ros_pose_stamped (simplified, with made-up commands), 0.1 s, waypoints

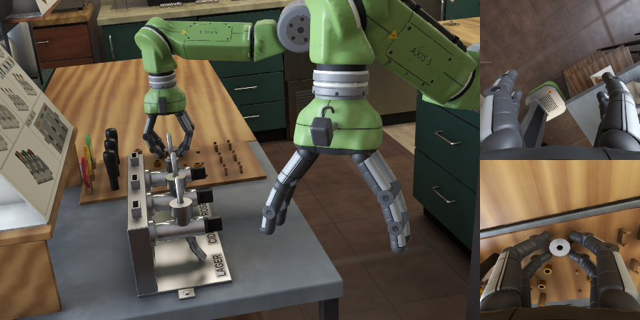R 578 -347 25, 0 0 -100, -99 17 0, 28, tips 19 -22 147, 18 22 147, -18 22 147, -18 -22 146. L 422 359 169, 11 16 -98, 84 -54 0, 126, tips 18 74 147, 18 -74 147, -18 -74 147, -18 74 147. Base. Camera 607 924 501, -13 -92 -38, -98 17 -7
right_pose: {position: {x: 0.5785, y: -0.3473, z: 0.0246}, orientation: {x: -0.644, y: 0.765, z: 0.001, w: 0.000}}
right_gripper: {position: 0.0283}
right_thumb: {thumb_x: 0.0186, thumb_y: -0.0220, thumb_z: 0.1467}
right_index: {index_x: 0.0184, index_y: 0.0224, index_z: 0.1467}
right_middle: {middle_x: -0.0184, middle_y: 0.0220, middle_z: 0.1467}
right_ring: {ring_x: -0.0184, ring_y: -0.0224, ring_z: 0.1465}
left_pose: {position: {x: 0.4220, y: 0.3593, z: 0.1687}, orientation: {x: -0.874, y: -0.476, z: -0.087, w: 0.046}}
left_gripper: {position: 0.1261}
left_thumb: {thumb_x: 0.0184, thumb_y: 0.0740, thumb_z: 0.1466}
left_index: {index_x: 0.0184, index_y: -0.0741, index_z: 0.1465}
left_middle: {middle_x: -0.0184, middle_y: -0.0741, middle_z: 0.1465}
left_ring: {ring_x: -0.0184, ring_y: 0.0741, ring_z: 0.1465}
base: {forward: 0.0000, left: 0.0000, turn_left: 0.000}

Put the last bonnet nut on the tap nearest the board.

right_pose: {position: {x: 0.5787, y: -0.3471, z: 0.0251}, orientation: {x: -0.645, y: 0.764, z: 0.002, w: 0.001}}
right_gripper: {position: 0.0180}
right_thumb: {thumb_x: 0.0186, thumb_y: -0.0177, thumb_z: 0.1467}
right_index: {index_x: 0.0184, index_y: 0.0174, index_z: 0.1467}
right_middle: {middle_x: -0.0184, middle_y: 0.0175, middle_z: 0.1467}
right_ring: {ring_x: -0.0184, ring_y: -0.0124, ring_z: 0.1465}
left_pose: {position: {x: 0.4222, y: 0.3596, z: 0.1685}, orientation: {x: -0.875, y: -0.474, z: -0.088, w: 0.045}}
base: {forward: -0.0003, left: 0.0000, turn_left: 0.000}
